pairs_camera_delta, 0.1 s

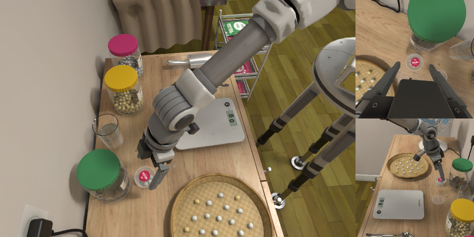R -79 132 571, -30 62 73, -40 -77 49, 80. Camera 629, -1 -53 -85

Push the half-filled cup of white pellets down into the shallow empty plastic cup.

position x=+12 y=-21 z=-24 rotation rx=+0.0 ry=+0.2 rz=-0.1
